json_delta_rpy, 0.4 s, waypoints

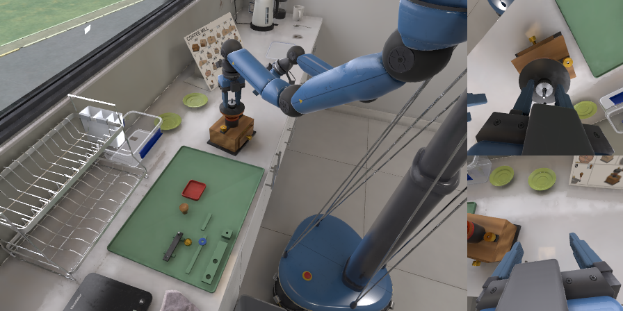R 621 -206 1002, 61 24 -75, 36 -93 0, 94. L 622 20 1043, 0 0 -100, 57 82 0, 43. Base. Camera 91 845 1737, 37 -59 -71, -84 -54 1

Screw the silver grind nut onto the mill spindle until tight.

{"right": {"position": {"x": -0.1, "y": 0.0, "z": 0.1}}, "left": {"position": {"x": -0.7, "y": 0.1, "z": 0.1}, "grip": 0.03}}
